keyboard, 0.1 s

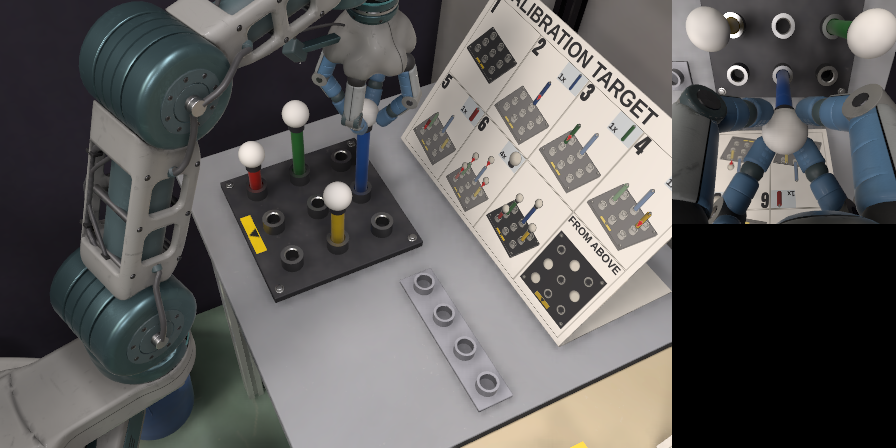R 36 635 670, -1 100 2, 34 -2 94, 30, tips 0 -25 156, 26 0 156, 0 24 156, -23 0 156. Base. Camera 823, 0 80 61, 100 1 0

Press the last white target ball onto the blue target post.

> f1 x15
